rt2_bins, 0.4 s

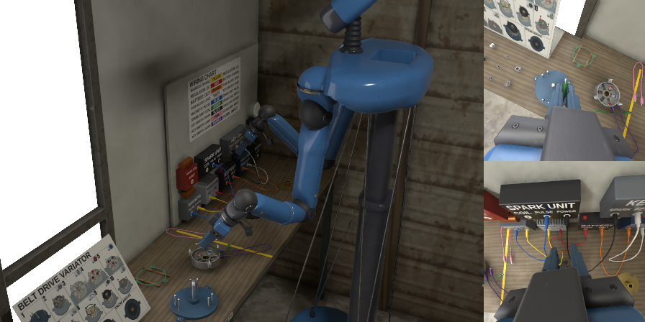R 539 -140 270, 53 9 -84, 17 -99 0, 26. L 332 561 238, 60 18 -78, 29 -96 0, 10. Base. Camera -463 1941 1256, 39 -82 -41, -90 -43 1

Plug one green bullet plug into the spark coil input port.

0 128 128 128 128 128 128 185 114 148 135 129 123 139 255 128 128 128
